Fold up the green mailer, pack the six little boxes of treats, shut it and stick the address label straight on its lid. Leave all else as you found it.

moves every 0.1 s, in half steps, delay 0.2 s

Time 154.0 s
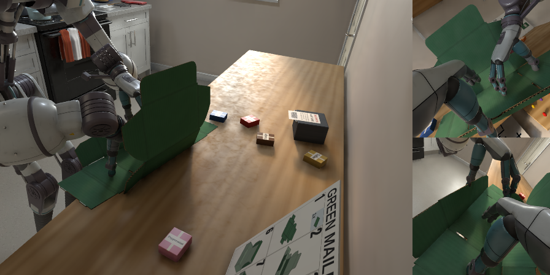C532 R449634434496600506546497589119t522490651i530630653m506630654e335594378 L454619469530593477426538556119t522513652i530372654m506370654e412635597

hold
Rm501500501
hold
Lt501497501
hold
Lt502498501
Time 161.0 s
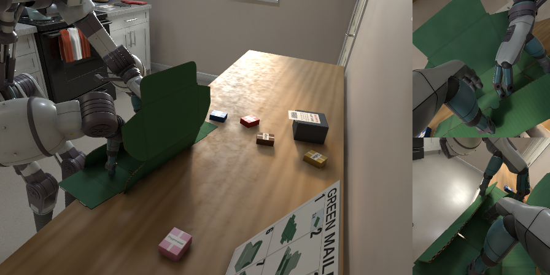C532 R449634434496600506546496589119t522490651i530630653m506630655e335594378 L465620462525595480425532558089t522506653i529397655m506395654e419633589

L516504488
L514510492503500504500
L514510492503500504500
hold
hold
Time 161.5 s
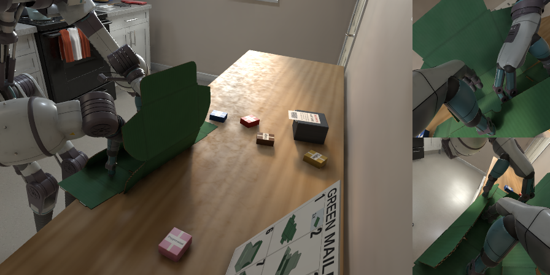C532 R449634434495600506546497589119t523490651i530630653m506630654e336594378 L468621460522596483424528559090t522506653i529397655m506395654e423631585

hold
hold
L504504497
Rm501498502
hold
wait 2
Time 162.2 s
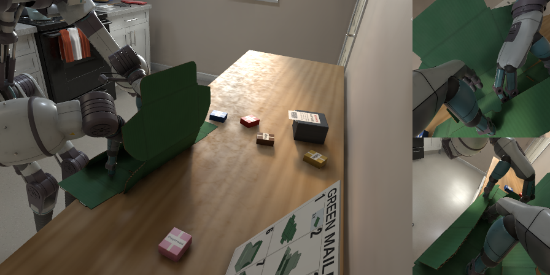C532 R449634434496600506546497589119t523490651i530630653m506630654e335594378 L468621460522596483424528559090t522506653i529397655m506395654e423631585

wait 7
Rm501499501
hold
hold
hold
hold
hold
Rm501499500
hold
hold
hold
hold
hold
hold
Rm501498502
L505504496
L508506493
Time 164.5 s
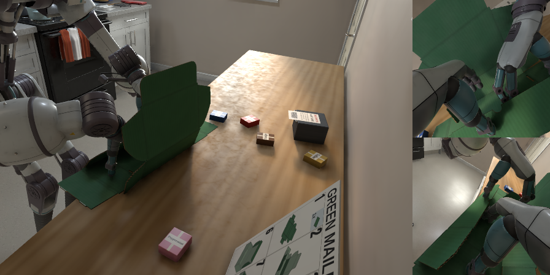C532 R449634434496600506546497589119t523490651i530630653m506630654e336594378 L468621460522596483424528559090t522506653i529397655m506395654e423631585

L511508492
L513510493
L510510494
L507508495t500491501i500502500m500502500
Lt500489502m500503500
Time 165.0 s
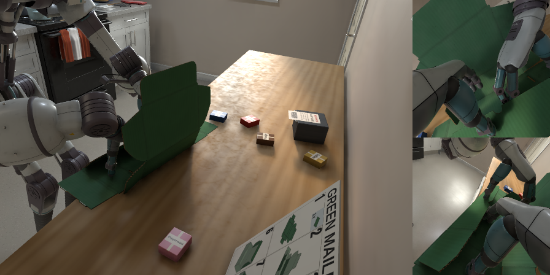C532 R449634434496600506546497589119t523490651i529629653m506630655e335594378 L470622459521596483424527559091t522508653i529397655m506395654e423631584

Lt500488502i500503500
Lt500486502i500503500m500503500
Lt500485502i500504500
Rm500498501 Lt500484502i500504500m500503500
Lt500483502i500504500
Lt500481501m500502499
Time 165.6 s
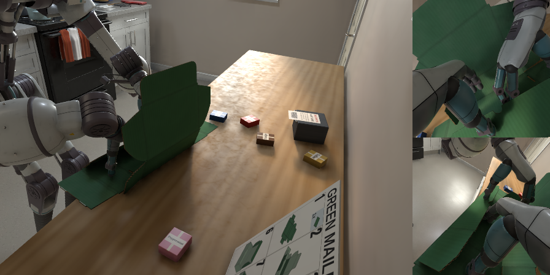C532 R449634434496600506547497588119t523490651i529629653m506630655e335594378 L470622459521596483424527559085t521506653i529403655m506399654e423631584

Ri502501500 Lt500480501i500503499
Lt501480501m500501499
Ri503499500 Lt501479501i500502500m500501500
Rm502499501 Lt501479501i500502500m500501500
Ri503498500 Lt501478500m500501500
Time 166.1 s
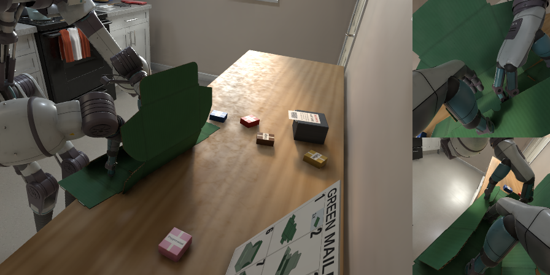C532 R449634434495600506547497588119t524490651i529630653m505630654e335594378 L470622459521596483424527559076t520501653i529407654m506402653e423631584

Ri503499500 Lt502477500i500502500m500501500
Rt500501500i503496501 Lt502476500i500502500m500501500
Ri503495502m503498501 Lt502476500i500502500m500501500
Ri503494502 Lt502490500i501487501m500494501
Rt499501501i503494502 Lt502488500
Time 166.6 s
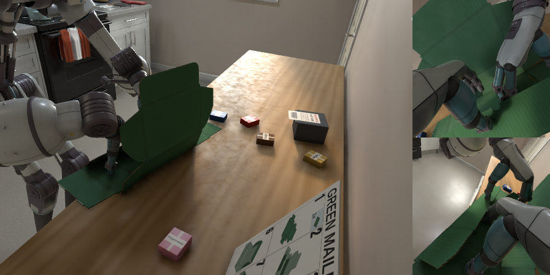C532 R449634433495600506548497588117t525490651i529625654m505630654e335594378 L470622459521596483424527559069t520496653i529410654m506403653e423631584

Rm503499501 Lt502487500
Lt502484500
Rt498502500m503499501 Lt502482500
Lt502480500
Lt503479499
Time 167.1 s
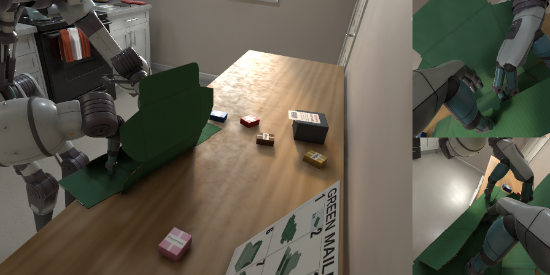C532 R449634434495600507549497587115t524490651i529620656m506630654e335594378 L470622459521596483424527559079t520496653i530397655m506397654e423631584

Rm503499501 Lt503478499
Lt503477499
Rm502499501 Lt503477499
Rt498502500 Lt503477499
Lt503476499
Lt503476499
Lt503475499
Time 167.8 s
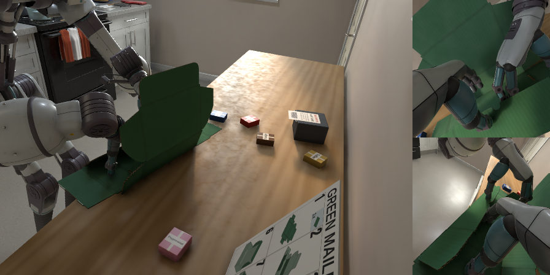C532 R449634434495600507549497587115t524490651i529620656m506630654e335594378 L470622459521596484424527559074t521491653i530397655m506397654e423631584

hold
Rt497501501i504498501 Lt504476498
Rm502499501
Rt497502500i504499500 Lt504477498
Ri504499500m501500501
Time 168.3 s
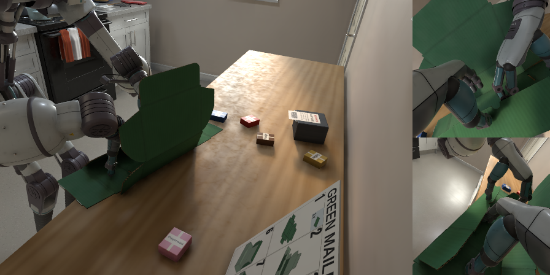C532 R449634434495600507549497587115t523490652i529621656m506630654e335594378 L470622459521596484424526559070t521487653i530397655m506397654e423631585

hold
Ri504499501
hold
Ri505499500
hold
Ri505500500
Rt498501500i505499501
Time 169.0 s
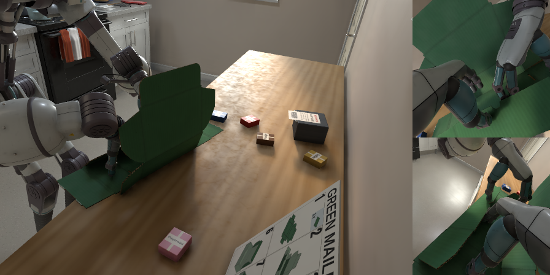C532 R449634433495600507549497587114t523491651i529621656m506631655e335594378 L469622459521596484424526559070t521487653i530397655m506397654e423631584

hold
Ri505499500
R493520505496490503500i505500500
hold
Rm500500501 Lt504478499
Ri505499500
Ri505500500
Ri505499500 Lt504479498
Ri505498501
R493520505 Lt505479498
L507506495
Ri505500500 L499498513496502495500t505480498
Rm501500500 L491490534493504492500t504480498
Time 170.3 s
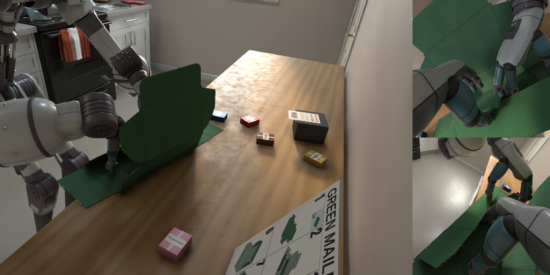C532 R449634433495600507549496587114t523491651i529620656m506630655e336594378 L469622459521596484424526559069t522486654i530397655m506397654e423631585

L487490548492506489500t502485498
Ri501499500 L489492553491508491500t499494499
Ri498504499 L492502560492512493500t498502500
R497518501i497509498 L499510564493514492500t497507501e484480608
Rt500501500i497509498m503498501 L508514568492516493500t497510501
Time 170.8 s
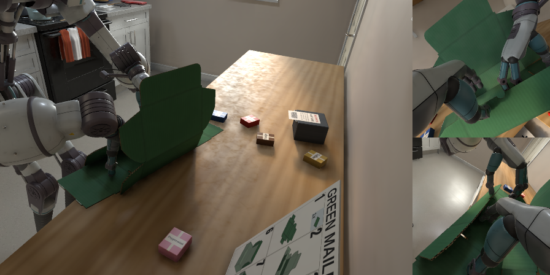C532 R449634434495600506547497588115t522491651i533620656m505631654e335594378 L466619471526594476430535562052t525469652i530397655m506397654e419630602

L516518570494518494500t497511501
Rm503498502 L525520571494518494500t497510501
Rm503497502 L530520567491518495500t498508500
L535518560491520495500
L536514552493520496500t500503500
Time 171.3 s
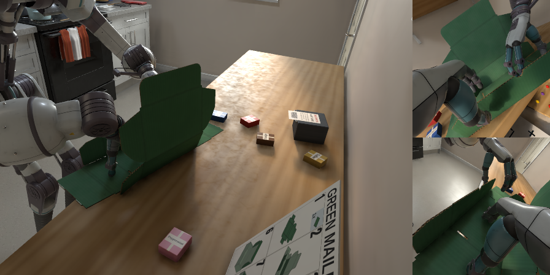C532 R449634434496600506547497588119t522491651i530629654m505631654e335594378 L471623489528590466443544570067t521484653i530397655m506397654e416619633

L532508538493518496500
L525504525494514499500
L516500513497508501500
hold
hold
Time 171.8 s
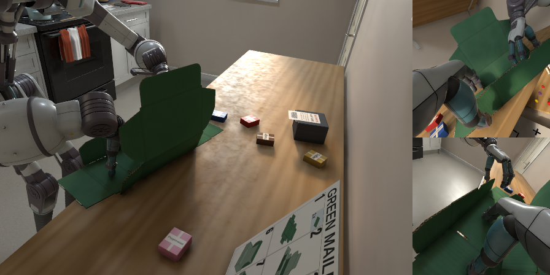C532 R449634434496600506547497588119t523490651i530629654m505631654e335594378 L478624498525587458455549575070t521488653i530396655m506397654e418605649

L500502500500500500500
Rm503497502
hold
Rm504497501
hold
hold
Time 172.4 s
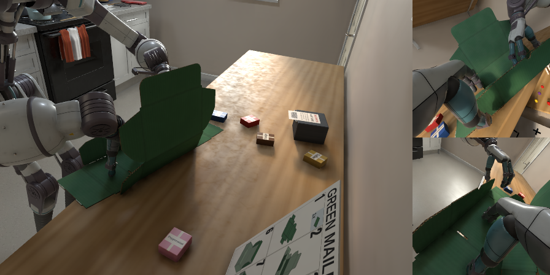C532 R449634434496600506547496588119t523490651i530629654m506631655e335594378 L477624498525587458455549575070t521488653i530397655m506397654e418604649

Rm503496501
L501502498
Rm502496501
hold
hold
hold
Rm501496502
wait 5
Rt499502501
hold
Rm501496502
Rm501496501
hold
Rm500496501
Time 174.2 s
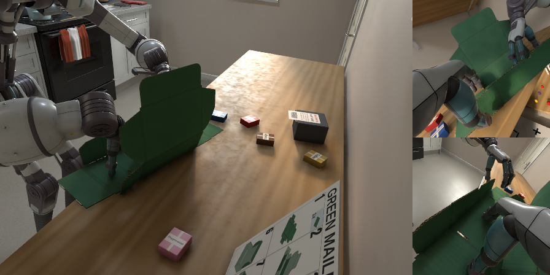C532 R449634434495600506546497589119t522490651i530629654m506630654e335594378 L477624498525587458455549575070t521488653i530397655m506397654e418605649

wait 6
Rm501497501
hold
hold
hold
hold
hold
Rt499501500m502497502
hold
hold
hold
hold
Rm501497501
hold
hold
hold
Rm501497501
hold
hold
hold
Rm501497501
hold
hold
L506502494498506499500
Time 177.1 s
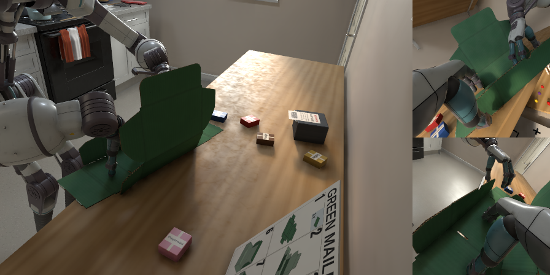C532 R449634434495600506546497589119t522490651i530629654m506630654e335594378 L477624498525587458455549575070t521488653i530397655m506397654e418605649

L510504485495516497500
L519502478493524496500
L522500476490526497500e561430506
L521496478490526497500e564424503
L518494480492526498500e561430497
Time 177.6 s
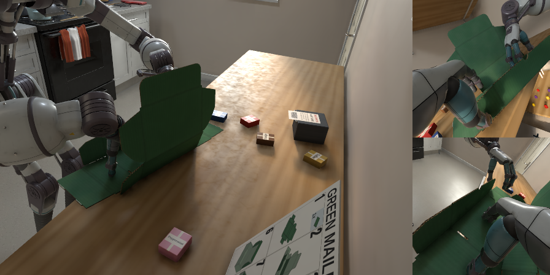C532 R449634434495600506546497589119t522490651i530629654m506630654e335594378 L480624494521585451468553578071t521488653i530396655m506397654e426595650

L516494479494524499500e559432492
L514494478496522500500t500499500e553438486
L513496477496520500500
L511498476497518501500t499498500
L507496474497518501500
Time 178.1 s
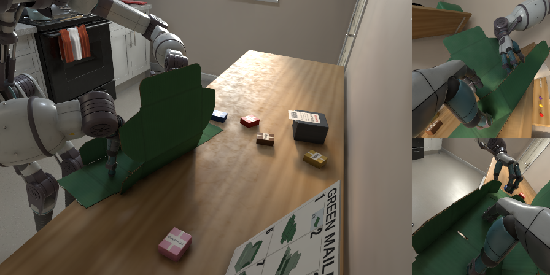C532 R449634434495600506546497589119t522490651i530629654m506630654e335594378 L483623489511581443485558580071t522489653i530396655m506397654e440580647

L503494465497524501500e504546459
L498496458496530500500t499497500
L491496454497534501500
L486500456499534502500e519534437
L481498460502532501500
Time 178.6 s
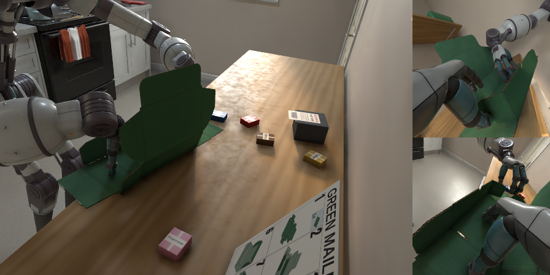C532 R449634434495600506546497589119t522490651i530629654m506630654e335594378 L482621480497580440505560580070t521488653i530396655m506397654e443590635

L475500463504532500500
L470502467505530498500t500498499
L470504472505528498500
L470506479505526498500
L471504482504524500500
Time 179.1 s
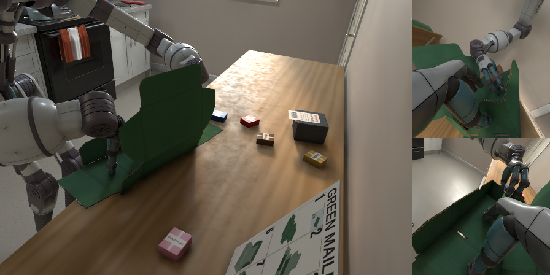C532 R449634434495600506546497589119t522490651i530629654m506630654e335594378 L474621471481582445528558577069t521487653i530396655m506397654e448594621

L473504487504522500500
L475506491505520498500t501499501e516492475
L487504495
L497502496t501500501
hold
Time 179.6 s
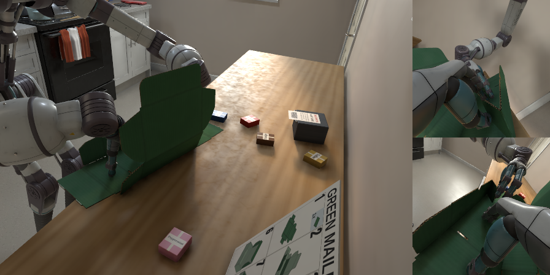C532 R449634434495600506546497589119t522490651i530629654m506630654e335594378 L467621468473584452542555572069t521486653i530396655m506397654e452593614

hold
Rm501498502 Lt501501500
hold
hold
Rt500501500 Lt501501500
hold
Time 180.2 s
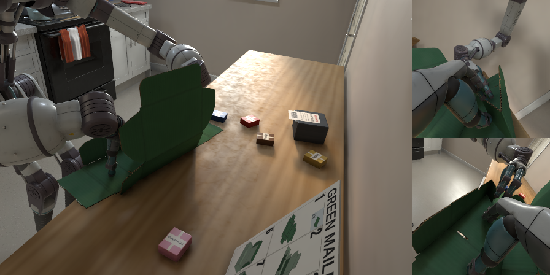C532 R449634434496600506546496589119t522490651i530629654m506630655e335594378 L467622468473584452542555573070t521487653i530396655m506397654e452593614

hold
Lt501501500
hold
Rm501497501
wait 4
Rm501497501
hold
hold
Lt501500499
Rm501498501
hold
hold
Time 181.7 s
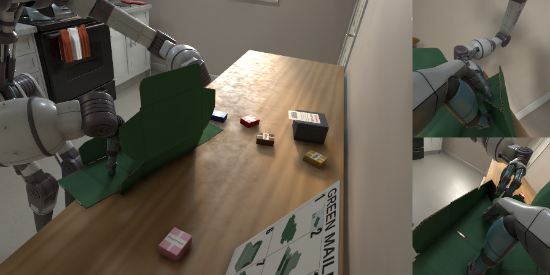C532 R449634434496600506546497589119t522490651i530629654m506630655e335594378 L467622468473584452542555573070t522487653i530396655m506397654e452593614

hold
Lt500500501
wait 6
Rm501497501
hold
hold
Lt500499500
Rm501497501
hold
hold
hold
Rm501497501
hold
Lt499499500
hold
hold
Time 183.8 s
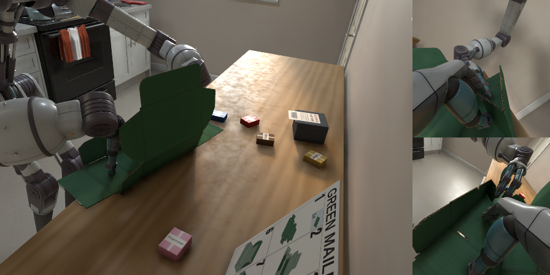C532 R449634434495600506546497589119t522490651i530629654m506630654e335594378 L467622469473584452542555573070t521487653i530396655m506397654e452593614

hold
Lt501500500
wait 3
Lt501500500
Rm501497502
hold
Lt501500500
L506502497504502497500t501503500i500497500m500496500
L517502494511502488500t502508500i500493500m500493500
L530500491518500480500t501513500i500491500m500490500
L535502494521500478500t501515499i500490499m500490500
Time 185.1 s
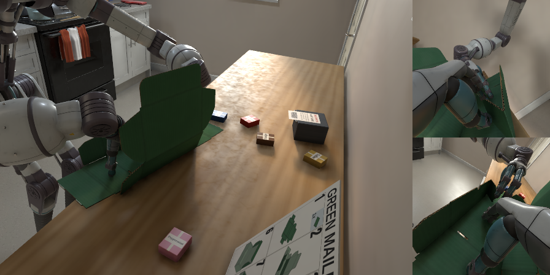C532 R449634434496600506546497589119t522490651i530629654m506630655e335594378 L468622468474585454543552573074t521489653i530395655m506395654e454591612

L538506498521500478500t500513499i500490499m500489500
L538510501522500476500t499509500i500489500m500489500
Rm501497501 L537514504522500476500t499507500i499491500m500489500e527456485
L534518505520498477500t500506499m500491500
L529522505517498477500i500495499m500494500
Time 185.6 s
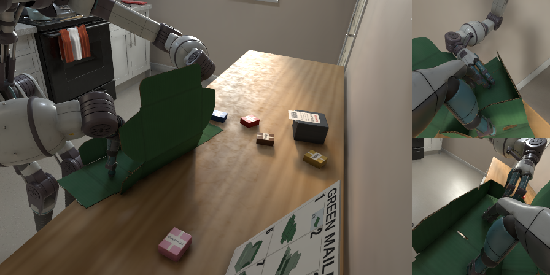C532 R449634434496600506546496589119t522490651i530629654m506630655e335594378 L477624468494596472552527581112t521509653i530377655m506377655e461580607

L521524500516500479500
L514526499512500482500
L508524498507500483500
L503524499504500489500
Rt500501501 L501516498
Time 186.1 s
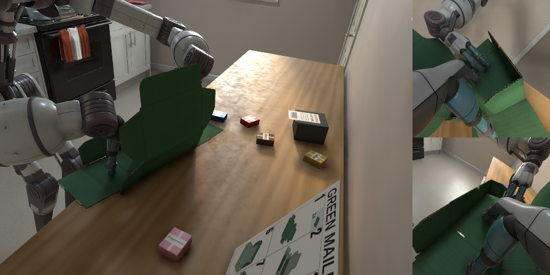C532 R449634434496600506546497589119t522490651i530629654m506630654e335594378 L484630470512598486555506584119t522514652i530370653m506370655e464576605

L500516500
L500514500
L501514498
L503512499e500498500
L503512499
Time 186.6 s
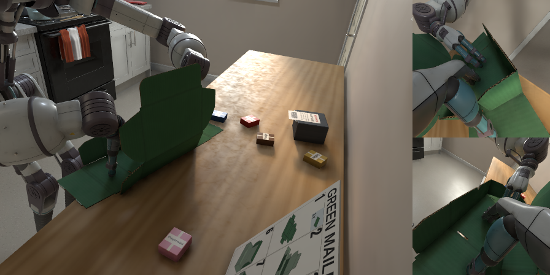C532 R449634434495600506546497589119t522490652i530629654m506630654e336594378 L484634470516598486555503584119t522514652i530370653m506370655e464577605

Rt501501500 L503510499500500500500
hold
L503510499
Lt500499500
hold
